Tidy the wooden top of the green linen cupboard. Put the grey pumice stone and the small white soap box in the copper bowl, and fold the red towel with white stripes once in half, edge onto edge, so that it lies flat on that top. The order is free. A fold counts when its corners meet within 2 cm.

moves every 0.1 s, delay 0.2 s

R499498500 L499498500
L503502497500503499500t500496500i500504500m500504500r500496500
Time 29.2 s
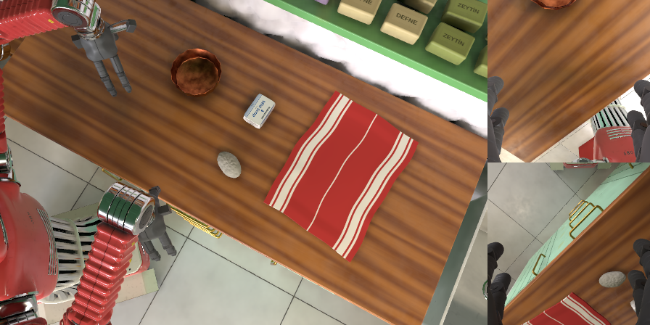C576 R449727274499600500470500595126t518426647i518574647m482574647r482426647e414707210 L418724371499600500530500404126t518574647i518426647m482426647r482574647e346704373

L511508491500507498500t500493500i500508500m500508500r500492500e508507505
L520515485500511497500t500490500i500510500m500510500r500490500e515510506
L529520480499515496500t500490500i500510500m500510500r500490500e518510502
R499499499 L534523477499518496500t500492500i500510500m500510500r500490500e521509497
L536525475499520495500t500494500i500510500m500510500r500490500
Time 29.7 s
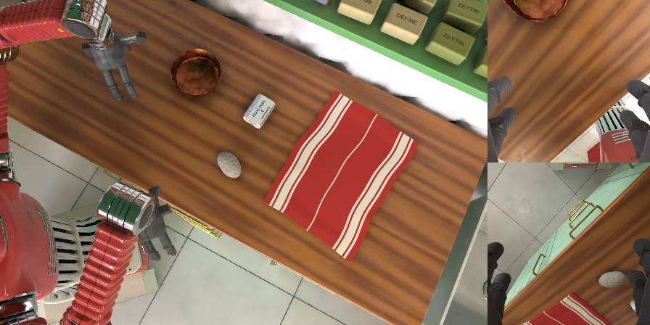C576 R449727274499600500470500595126t518426647i518574647m482574647r482426647e414707211 L425729367502600500517499401113t518565647i518436647m482436647r482564647e349706375

L537527474499521494500t500495500i500510500m500510500r500490500
L536528475499521494500t500494500i500504500m500504500r500496500
L536527475499520495500t500493500i500504500m500504500r500496500
L537528472499520495500t500499500i500508500m500508500r500492500
L537529472499520494500t500487501i500527498m500527498r500473498e526514489
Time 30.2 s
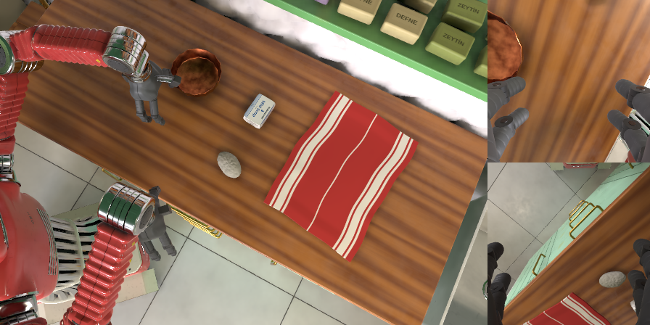C576 R449727274499600500470500595126t518426647i518574647m482574647r482426647e414707210 L445744353510599496479498402090t518554647i518448647m482448647r482552647e362712373

L536529473499520494500t500501500i500500499m500500499r500501500
L536527475499520494500t500500499i500492500m500492500r500508500
L536525475499520494500
L535524476499520494500
L534523476499519495500
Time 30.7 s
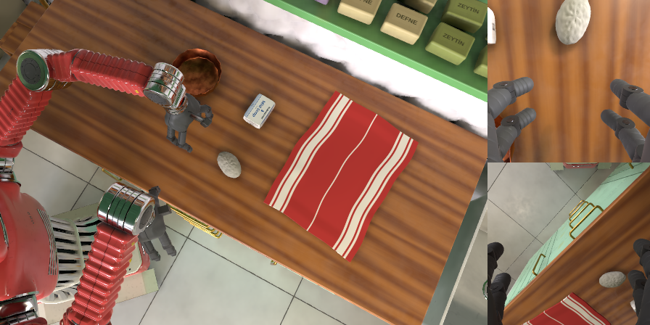C576 R449727274499600500470500595126t518426647i518574647m482574647r482426647e414707210 L466760338517598489443500418080t518550647i518454647m482454647r482547647e377721366

L529520479499516495500
L523516483500512496500
L516511488500509497500
L509506492500505498500
L503502497
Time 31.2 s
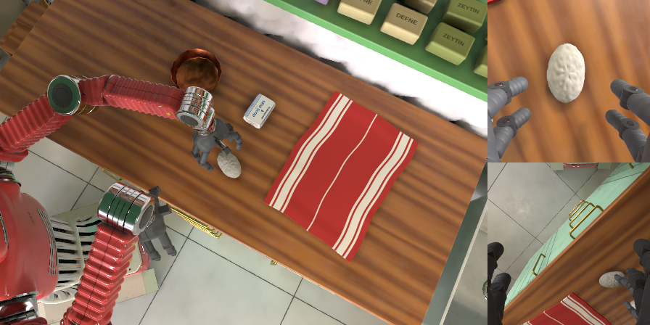C576 R449727274499600500470500595126t518426647i518574647m482574647r482426647e414707210 L482772326519596482421504438083t518550646i518451647m482451647r482549647e391733354

L500499499
hold
hold
L499498500
hold
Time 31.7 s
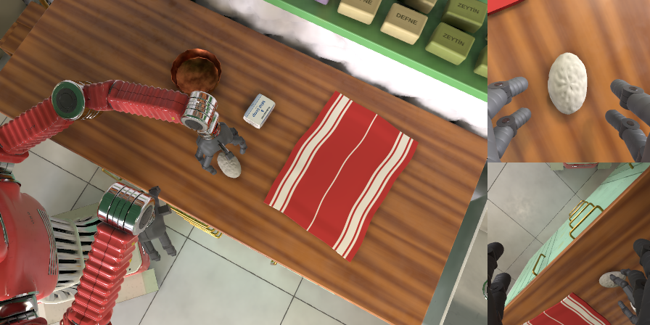C576 R449727274499600500470500595126t518426647i518574647m482574647r482426647e414707210 L484773325520596481420505441083t518550646i518451647m482451647r482549647e393735352

hold
L498496500
hold
hold
hold
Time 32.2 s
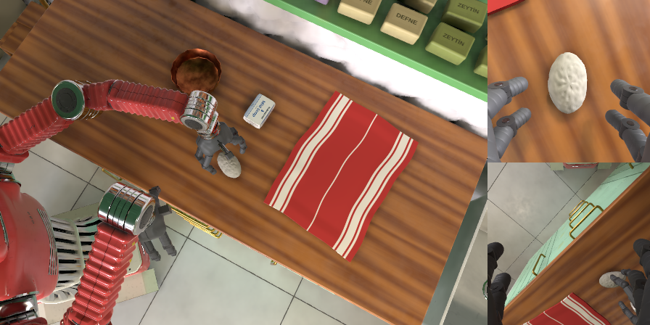C576 R449727274499600500470500595126t518426647i518574647m482574647r482426647e414707210 L484773325520596481420505440083t518550646i518451647m482451647r482549647e393734352

L501509498503500503500
L502520497506500505500
L504524495507500506500
L503521497507499506500
L502516496506499505500
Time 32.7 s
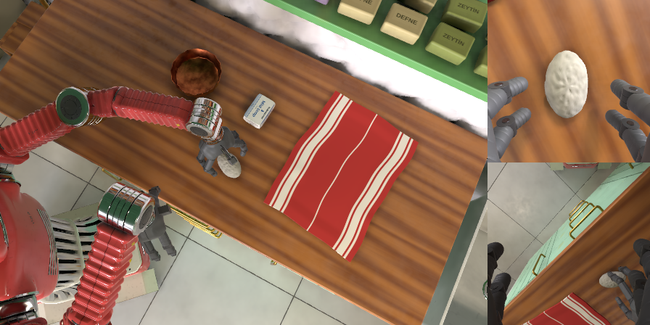C576 R449727273499600500470500595126t518426647i518574647m482574647r482426647e414707210 L485779324515598487420504441083t518550646i518451647m482451647r482549647e395736348

L501513497504500503500
L501507499
L500501500501500500500
hold
hold
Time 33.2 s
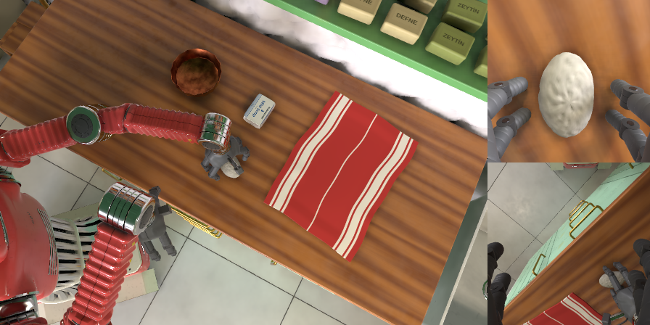C576 R449727274499600500470500595126t518426647i518574647m482574647r482426647e414707210 L486786323509599494420503440083t518550646i518451647m482451647r482549647e400742339

L500499500t500497500i500501500m500501500r500499500
L500500500t500493500i500505500m500505500r500495500
L500500500t500490500i500508500m500508500r500492500
Lt500490500i500511500m500511500r500489500
Lt500492500i500511500m500511500r500488500
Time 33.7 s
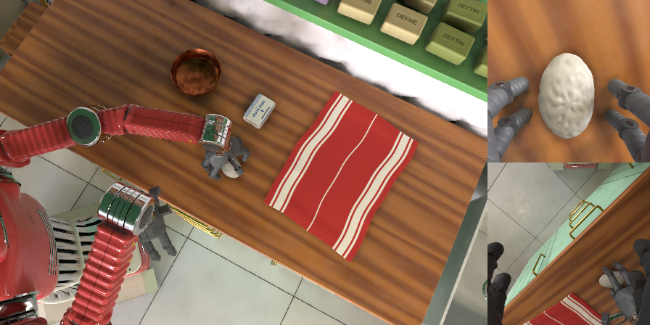C576 R449727274499600500470500595126t518426647i518574647m482574647r482426647e414707210 L486787323509599494420504441076t518545646i518453647m482453647r482548647e400743338

Lt500492500i500512500m500512500r500488500
Lt500491500i500512500m500512500r500488500
Lt500490500i500510500m500506500r500489500
Lt500501500i500500499m500505500r500495500
Lt500498500i500504499r500499500
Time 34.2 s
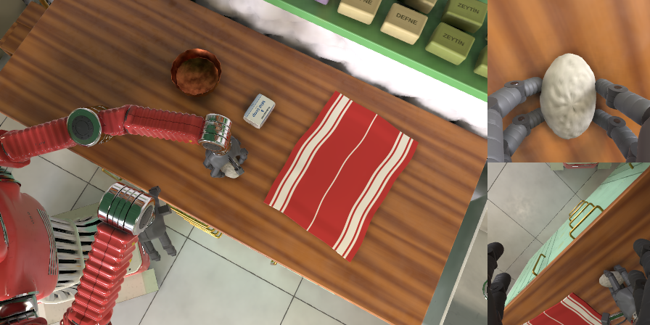C576 R449727274499600500470500595126t518426647i518574647m482574647r482426647e414707210 L486787323509599494420504441050t518533647i518467647m482470647r482532647e400743338

Lt500493498i500512497m500510497r500492498
Lt500486496i500520495m500517495r500484495
L498497500t500483496i500523494m500520494r500479494
L495487503t500484496i500523494m500517495r500482495
L491476507m500510497r500489497
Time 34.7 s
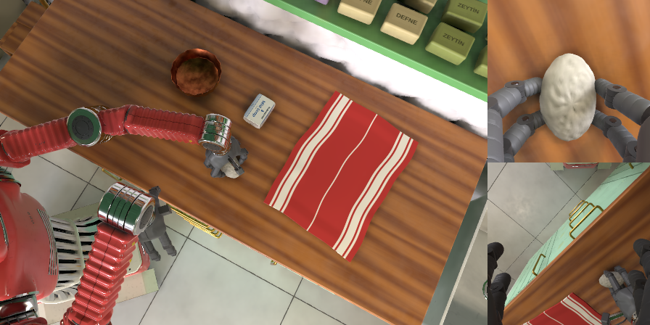C576 R449727273499600500470500595126t518426647i518574647m482574647r482426647e414707210 L486786323509599494420504440048t519531646i518468646m482478645r482523645e400743338

L488465510m500506498
L485460513m500503499r500498499
L484462520500497500500i500519495
L483469529500493500500e486480518
L483479539500488500500
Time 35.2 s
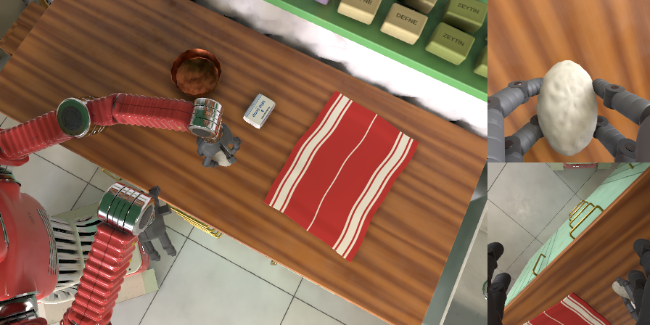C576 R449727273499600500470500595126t518426647i518574647m482574647r482426647e414707210 L481771329509599495420504440043t519530646i518471646m482490641r482512642e397736341

L483487546500484500500m500499500
L483492549500483500500m500501500
L482494550500483501500
L481493549500483501500
L482492548500483500500
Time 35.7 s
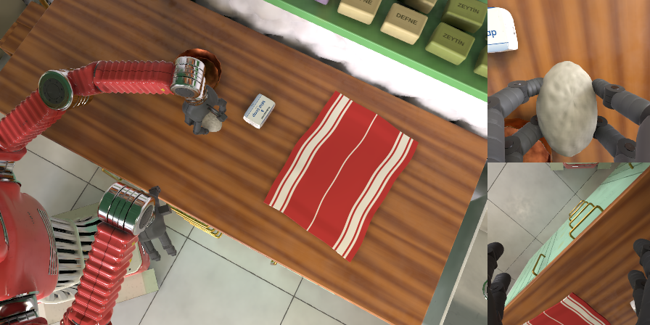C576 R449727274499600500470500595126t518426647i518574647m482574647r482426647e414707210 L472764352510599497438504422043t519530646i518471646m482491641r482511641e388728356

L482494548500483500500
L482498548500483500500
L484502545500484500500
L486505541500485500500e488502516
L491513531501490500500t500489497i500515497m500497501r500503502e491503514
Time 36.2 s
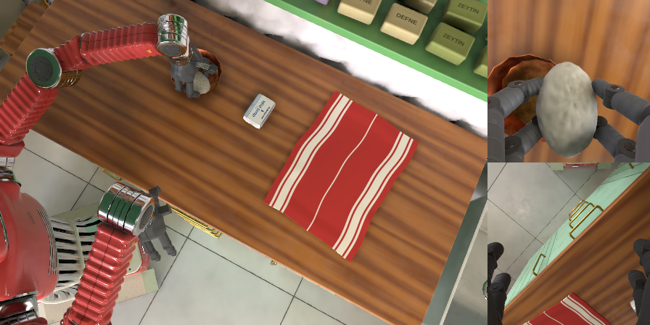C576 R449727274499600500470500595126t518426647i518574647m482574647r482426647e414707210 L463762379511599500466503406043t519529646i518471646m482491641r482511641e379728370

L497520519501496500500t500491498i500512498m500494502r500506503
L501525510r500505502
L502525506t500495499i500507499m500492503r500508502
L500521503t500496500i500506499m500500501r500496499
L498516501t500497500i500503500m500501500r500499500
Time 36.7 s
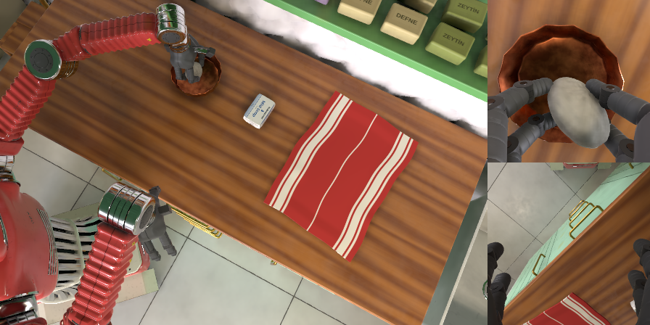C576 R449727274499600500470500595126t518426647i518574647m482574647r482426647e414707210 L461773392510599501478504402030t519524645i518478645m482486643r482516644e375731378

L497514499m500501500r500497500
L497515499t500498500i500503500m500499501r500501501
L499514500t500499500m500498501r500502501
L500513501
L500507500i500501500m500495501r500505501
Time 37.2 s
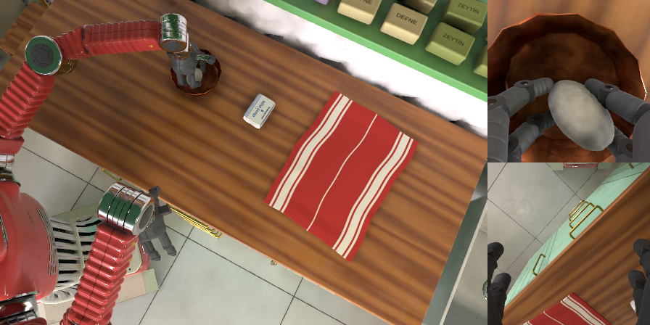C576 R449727274499600500470500595126t518426647i518574647m482574647r482426647e414707210 L460782392510599502478504403029t519522646i518478646m482485645r482516644e372734382

Lt500502501i500497501m500492502r500507502
Lt500503501i500496501m500492502r500507502
Lm500495501
L499499500
hold
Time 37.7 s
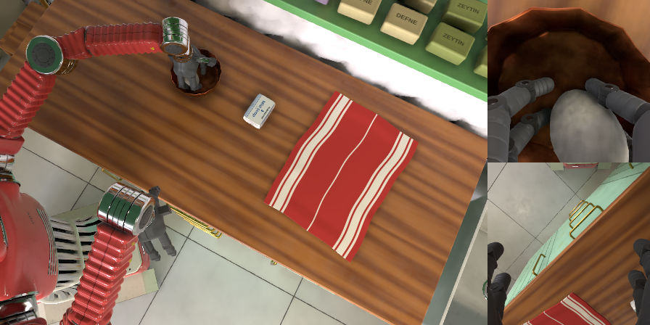C576 R449727274499600500470500595126t518426647i518574647m482574647r482426647e414707210 L460786392510599502478504403032t519524647i518477647m482477647r482524647e372736384

hold
hold
L501499501t500502500i500497500m500498500r500502500
L502500503t500505500i500494500m500494500r500505500
L502501503t500508500i500491500m500491500r500509500
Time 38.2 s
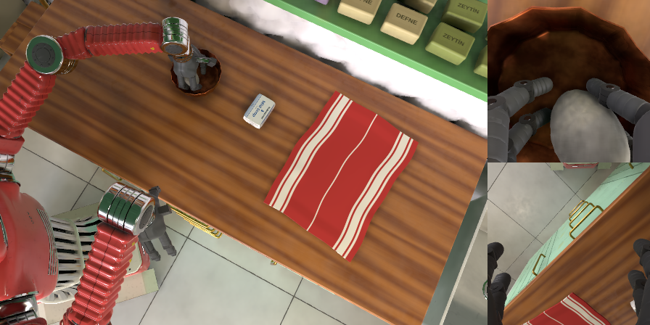C576 R449727274499600500470500595126t518426647i518574647m482574647r482426647e414707210 L460786392510599502478504403034t519525647i518476647m482475647r482525647e372736384

L502501503t500510500i500489500m500489500r500513500
Lt500511500i500489500m500489500r500518500
Lt500509500i500491500m500491500r500519500
Lr500517500
hold
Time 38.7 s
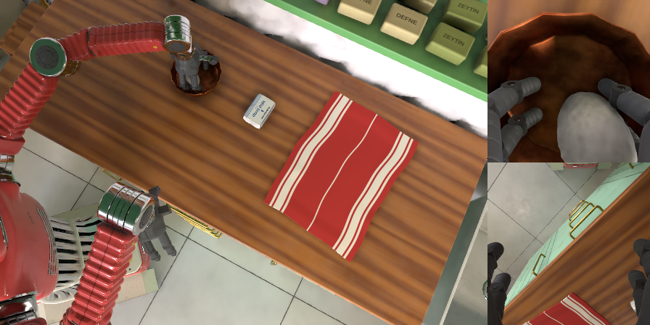C576 R449727274499600500470500595126t518426647i518574647m482574647r482426647e414707210 L461786394510599501478504403061t519539647i518462647m482462647r482537646e374737383

hold
Lr500506500
L500500499r500505500
L500492499r500503501
L499482499r500502501
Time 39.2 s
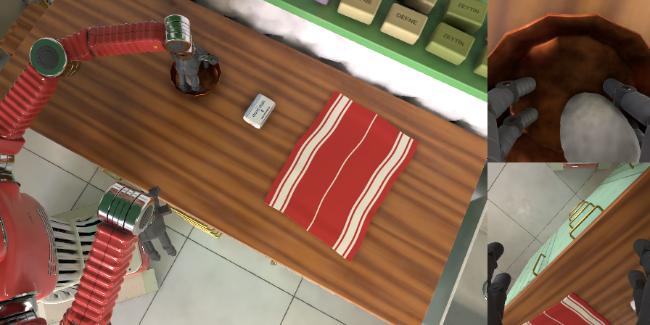C576 R449727274499600500470500595126t518426647i518574647m482574647r482426647e414707210 L461786394510599501478503403068t519542647i518459647m482458647r482547646e374737383

L497472498r500497501
L495467497r500493500
L495465496
L497464496
L502465493501496498500r500498500
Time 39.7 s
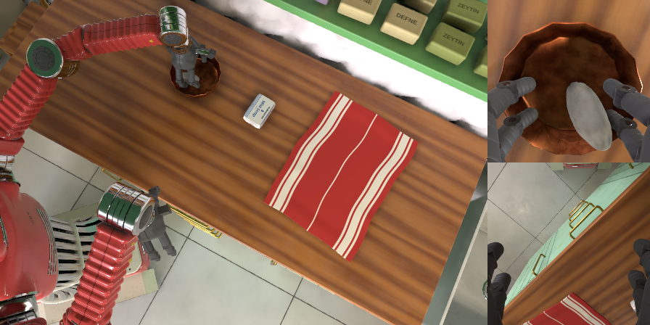C576 R449727274499600500470500595126t518426647i518574647m482574647r482426647e414707210 L461774393510599501478504403068t519542647i518458647m482458647r482545647e374733380

L508468490501492495500
L519482485502486490500
L529496481503480486500
L533503479503477485500
L534504478503477484500e502493491
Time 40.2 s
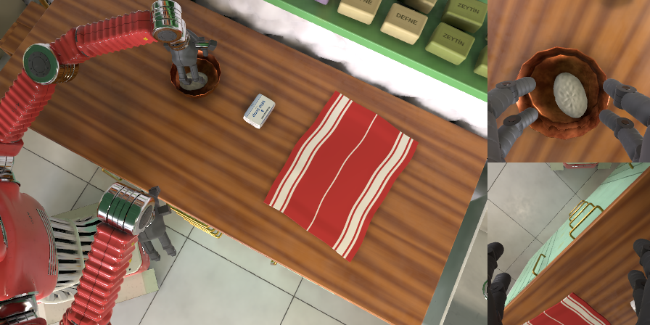C576 R449727274499600500470500595126t518426647i518574647m482574647r482426647e414707210 L467761388520598506495507400068t519542647i518458647m482458647r482542647e376728373

L533504479503478484500
L533504479503478484500
L535504477503477484500
L536504476503477484500e521506473
L535504476503478484500e524510469
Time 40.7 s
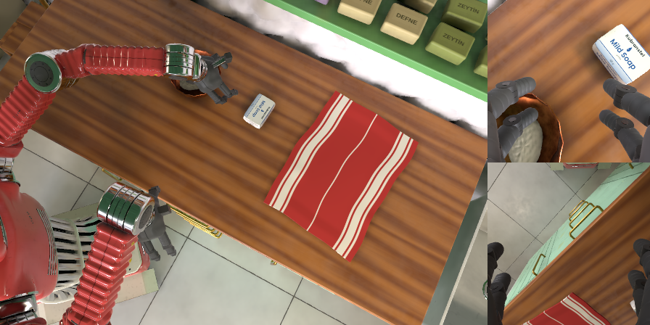C576 R449727274499600500470500595126t518426647i518574647m482574647r482426647e414707210 L486763377541588525540508408068t519542647i518458647m482458647r482542647e379725367

L534504477503479485500e527516463
L530502481503482487500e525520463
L523502485503486489500e523520468
L514501491502490493500
L507499495501494496500
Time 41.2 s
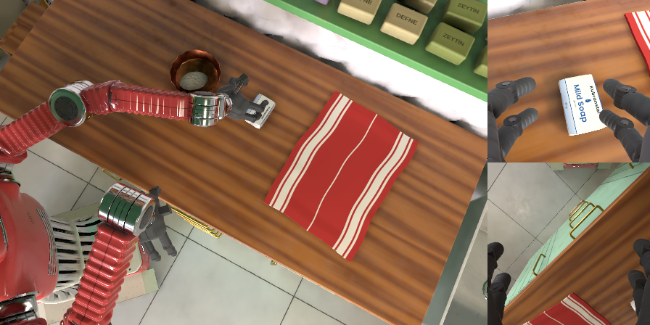C576 R449727273499600500470500595126t518426647i518574647m482574647r482426647e414707210 L505765365549573548573496432068t519542647i518458647m482458647r482542647e395734346

L503498498
hold
hold
hold
L501506502t500501500i500498500m500498500r500501500
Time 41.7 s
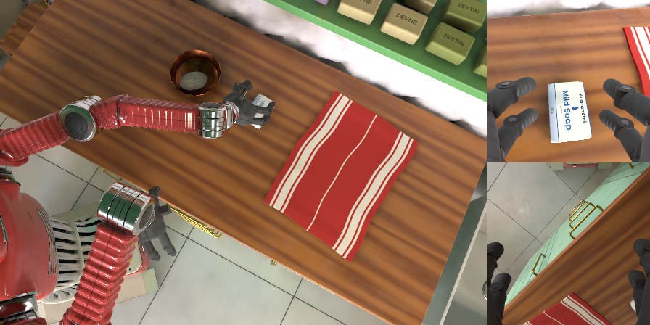C576 R449727274499600500470500595126t518426647i518574647m482574647r482426647e414707210 L508766364548571551576494436068t519542647i518458647m482458647r482542647e398737341

L504516505t500505500i500495500m500495500r500505500
L506522507t500508500i500491500m500492500r500508500
L506522507t500507500m500492500r500507500
L504519505
L502515504500500499500r500502500
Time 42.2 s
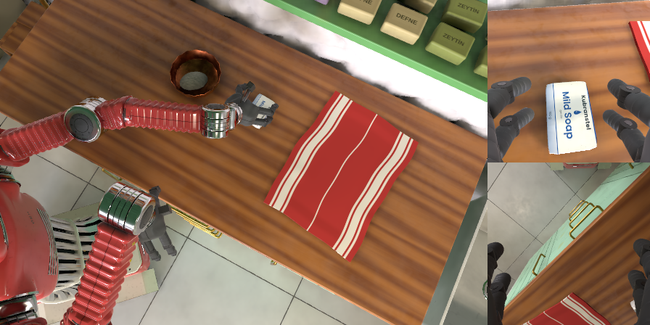C576 R449727274499600500470500595126t518426647i518574647m482574647r482426647e414707210 L510774367548571551576494436080t519548647i518452647m482453647r482548647e399741341

L502512503
L502509502
L501505501
hold
hold
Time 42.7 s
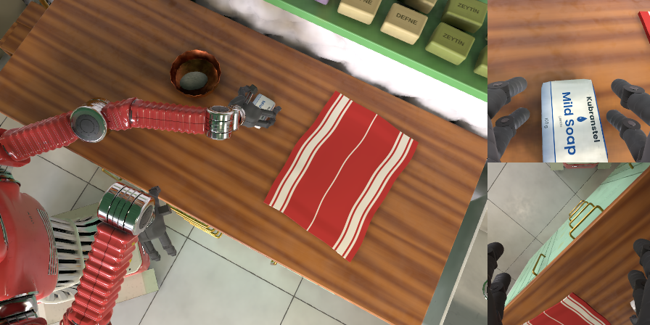C576 R449727274499600500470500595126t518426647i518574647m482574647r482426647e414707210 L512782368549571551576494436085t519550647i518450647m482449647r482551647e400745343

hold
L500499497t500497500i500501500m500501500r500499500
L501500495t500494500i500504500m500504500r500495500
Lt500491500i500508500m500508500r500492500
Lt500490500i500510500m500510500r500489500
L499498500i500511500m500511500r500489500
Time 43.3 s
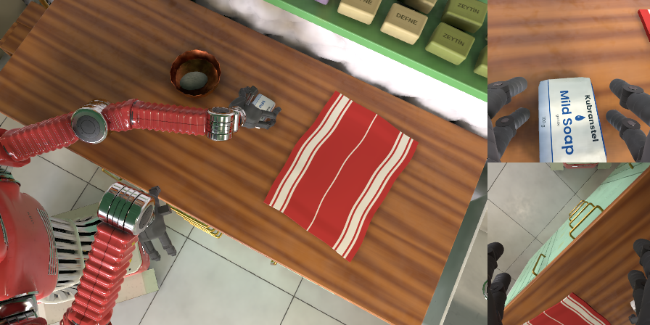C576 R449727274499600500470500595126t518426647i518574647m482574647r482426647e414707210 L512782368549571551576494436081t519548647i518451647m482450647r482549647e401746342

Lt500495500i500511500m500511500r500488500
Lt500494500i500512500m500507500r500488500
Lt500492500i500505500m500498500r500501500
Lt500495500i500501500
Lt500495500i500500499
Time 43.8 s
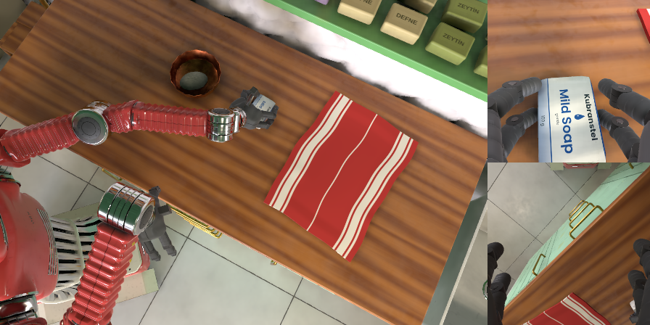C576 R449727274499600500470500595126t518426647i518574647m482574647r482426647e414707210 L512782367549571551576494436055t519536647i518465647m482461647r482537647e401746341

Lt500495498i500511497m500511498r500489498
Lt500487496i500524494m500525495r500475495
Lt500480493i500535488m500536490r500463489
Lt500482493i500536486m500536488r500460487
Lt500490496i500532487m500532489r500459487
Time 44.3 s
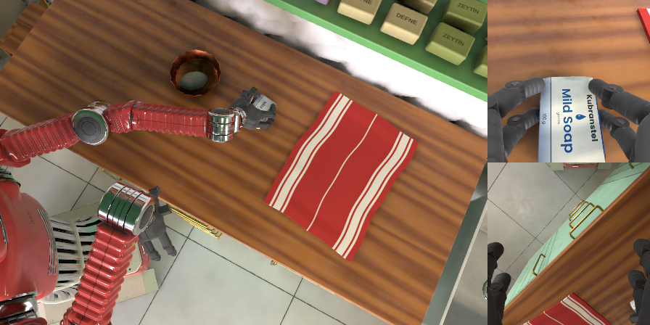C576 R449727274499600500470500595126t518426647i518574647m482574647r482426647e414707210 L512782367549571551576494436040t519525645i518469646m482464646r482537647e401747341

Lt500518507i500498501m500502501r500486500
Lt500520508i500496501m500501501r500482499
L498496500i500496501r500479499
L495487498m500506500r500478498
L491475496m500510499r500479497
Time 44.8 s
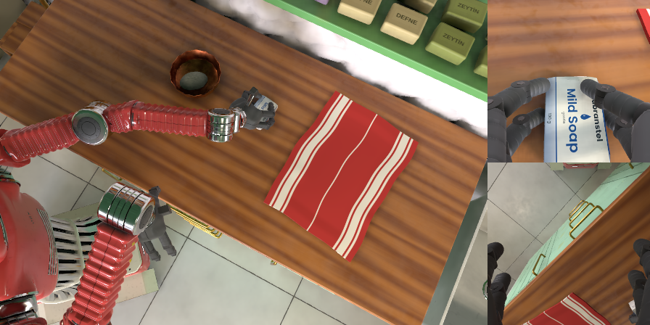C576 R449727274499600500470500595126t518426647i518574647m482574647r482426647e414707210 L512782367549571551576493436036t519523646i518472647m482467647r482540647e401746341

L487465495i500503500m500513498r500479496
L483461498i500505499m500516497r500478495
L479464505497497502500i500506499m500518496r500478495
L474470512494495503500i500507499m500520496r500477494
L470479520491492504500i500508499m500521495r500475494
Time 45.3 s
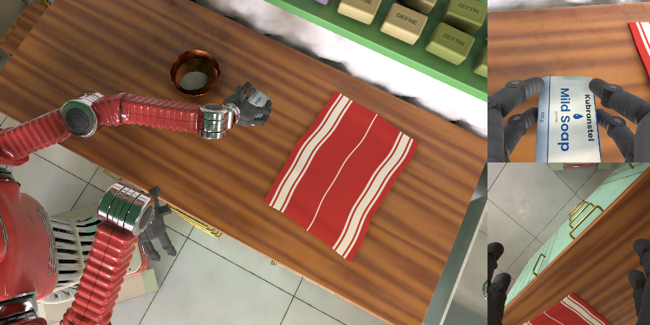C576 R449727274499600500470500595126t518426647i518574647m482574647r482426647e414707210 L506767366549571551577493436045t519528647i518467647m482462648r482535648e395735346

L466486527489489505500m500523495r500474493
L464491531487488506500i500509498m500524494r500473493
L462493533487488506500i500510498m500526494r500472492
L462494534487489506500m500527493r500471491
L461493535487489506500i500511498m500528492r500469491
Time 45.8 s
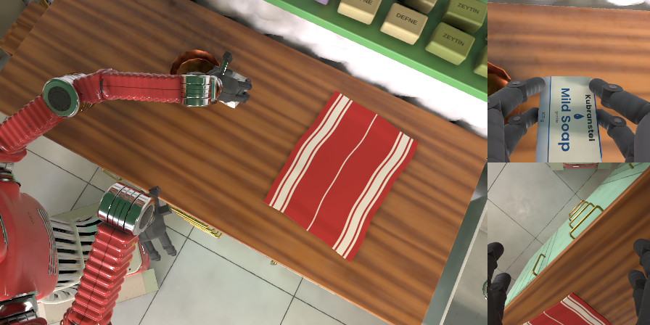C576 R449727274499600500470500595126t518426647i518574647m482574647r482426647e414707210 L491760378535583544586490450044t519528647i518468647m482463648r482535648e389729355

L462494534487488506500i500511497m500530491r500468490
L464496531488488506500i500512497m500531491r500467489
L471502526490490505500m500532491r500465489
L477508522491492504500i500512497m500533490r500464488
L484516516495496503500m500534489r500462487e491504515
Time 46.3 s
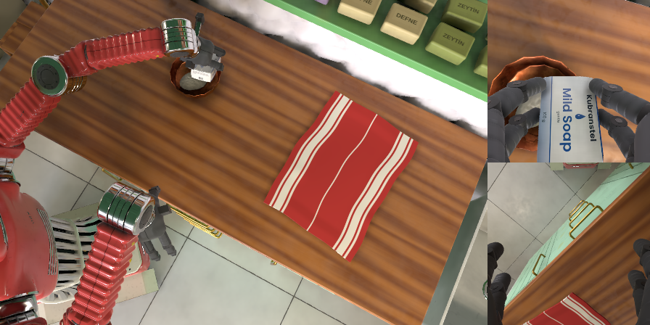C576 R449727274499600500470500595126t518426647i518574647m482574647r482426647e414707210 L470758396518594529596490472042t519528647i518469647m482465647r482536648e382728367

L489521511i500513497m500535489r500461486
L493520506m500536488r500460486
L495518503i500514497m500537488r500459485
L497516501m500538487r500458484
L498512500i500514496m500539486r500457484
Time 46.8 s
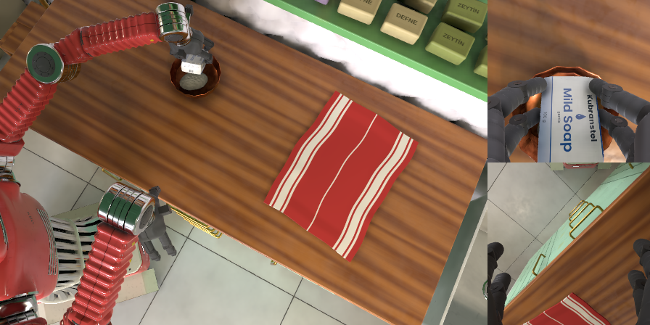C576 R449727274499600500470500595126t518426647i518574647m482574647r482426647e414707210 L462768404512597522598493480042t519528647i518470647m482465647r482536648e376730376

L499506500i500514496m500540486r500456484
Li500515496m500540485r500455483
Lm500541484
Lm500542484
L499499499i500515496
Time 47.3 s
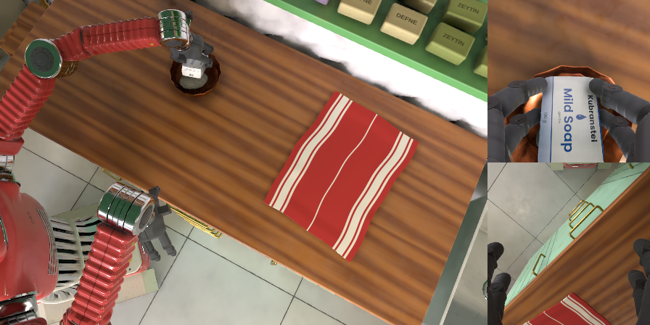C576 R449727274499600500470500595126t518426647i518574647m482574647r482426647e414707210 L462774404512597522598493480041t519528647i518470647m482466647r482536647e374732379

L499501499
L500502500i500516496
L500503501
L500503500
L500503499i500516496
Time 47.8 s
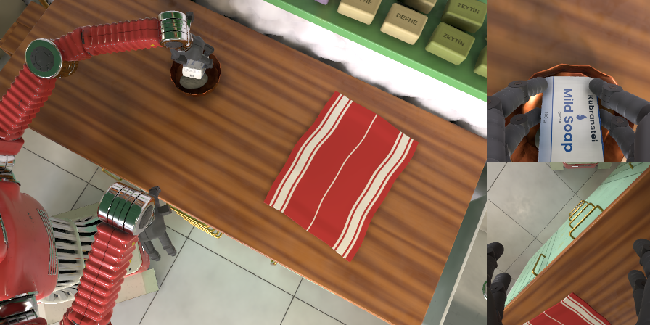C576 R449727274499600500470500595126t518426647i518574647m482574647r482426647e414707210 L462775404512597522598493480041t519528647i518471647m482466647r482537647e374732380

L500503499
L500504500
L500504500i500517496
L499498500
hold
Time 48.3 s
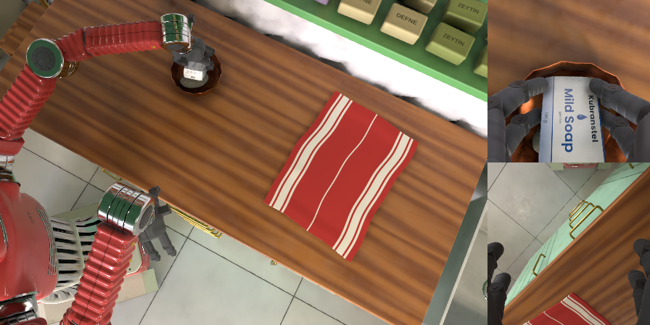C576 R449727273499600500470500595126t518426647i518574647m482574647r482426647e414707210 L462777404512597522598493480041t519528647i518471647m482467647r482537647e374733380

Li500516495
hold
hold
hold
R505501502502507498500 L499499500t500504500i500513496m500538485r500457485
R513504504503514497500 L498500500t500507500i500508496m500535486r500460486
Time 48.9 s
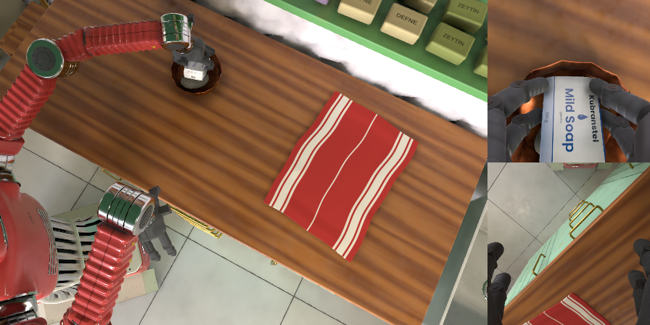C576 R449727274499600500470500595126t518426647i518574647m482574647r482426647e414707210 L462777404512597522598493480040t519528647i518472647m482467647r482538647e374733380

R520508506505521496500 L499500499t500510500i500503497m500531488r500463488
R524510509507527494500 L499497498t500511500i500497498m500526490r500466489
R527510510507530493500e501501500 L498486497t500511500i500491500m500521493r500469491
R528510510507531493500e500500503 L497473495t500509500i500487501m500518495r500473493
R530510510508531493500e501501504 L498463494i500486501m500518495r500477494
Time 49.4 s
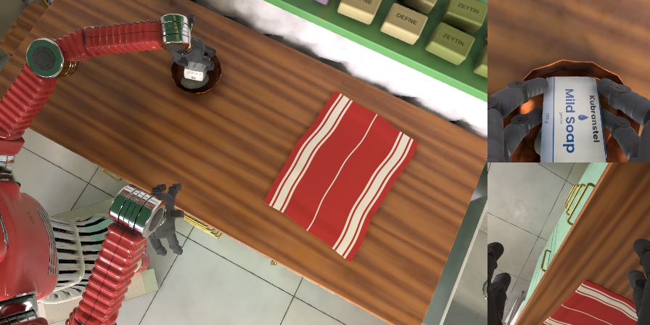C576 R458731277507600506500494600126t518426647i518574647m482574647r482426647e415708210 L462778404512597522598493480052t519538647i518470645m482467646r482538647e374733380

R531511509508531493500e502502506 L500461493500501499500i500489501m500517496r500479495
R532511509508531493500e502503508 L504465488502505498500m500515497r500482496
R531511510509531493500 L508473483504510497500m500514497r500484496
R531511508512530494500 L512485478506516495500m500512498r500487497
R533512507515529495500 L515495475508520493500m500511498r500489498
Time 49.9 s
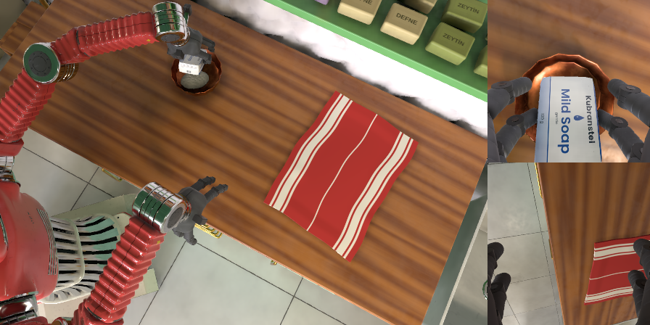C576 R477738283526596511558476578126t518426647i518574647m482574647r482426647e416710215 L463759399515596523596491475077t519547647i518454646m482462646r482535646e376726373

R535512508517528496500 L516499474509523491500m500510499r500492499
R534512509516527496500e506508506 L516501473509523492500m500508499r500494499
R534512509516528496500e505508508 L516501472508523492500m500506500r500496500
R533511508517528495500e506508507 L516502473508523492500m500505500r500498500
R533512507517528495500e505508509 L517502474508523492500m500503500r500499500
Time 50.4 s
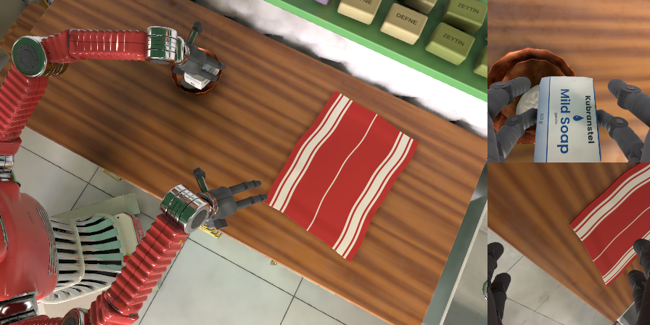C576 R494745287540590518584457532126t518426647i518574647m482574647r482426647e420714217 L472758387535589527580486441078t519547647i518453647m482462646r482535646e371724377

R532513507517528496500e508513511 L518502474508523492500m500501500r500502500
R532513506519526497500e512518507 L517501475508523492500m500499500r500503500
R532514505521524498500 L517500474508523492500m500498500r500504500
R533514504523523498500 L517499474508522492500m500496500r500506500
R534516506524523498500 L515501476508521492500m500493500r500507500
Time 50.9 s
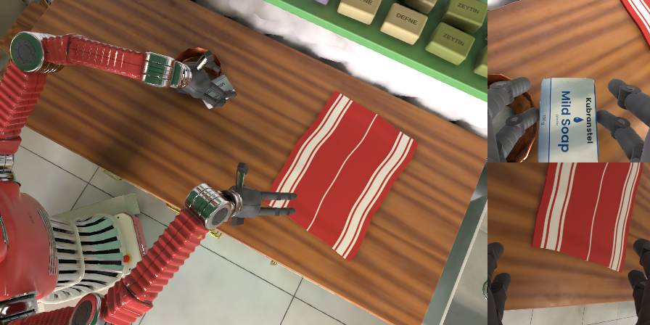C576 R513753291556581520582451471126t518426647i518574647m482574647r482426647e424721222 L483759372558579520545489411078t519547647i518453647m482461646r482538646e369726380

R533518504524522498500 L511502481506517494500m500493500r500506500
R533520502524522498500 L508500485505514495500
R532518500524522498500 L505499489503509497500e500502501
R530519502523522498500 L502499494501505498500
R524519501518517498500e509525511 L500498498
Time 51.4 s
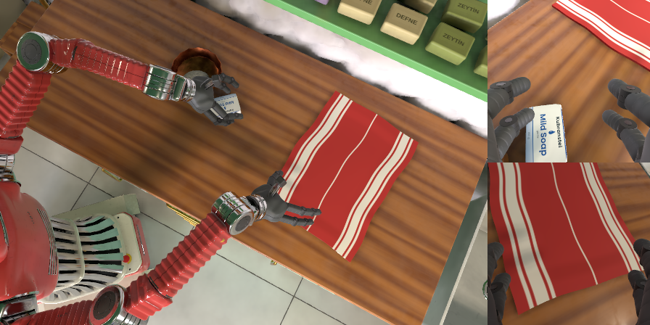C576 R532763294568568527557474422126t518426647i518574647m482574647r482426647e430732225 L491760360572569506510499401078t519547647i518453647m482454646r482546646e370730382

R518521501513512499500e508526507
R513524501508507499500
R509524503 L499498499
R506520502
R505515501
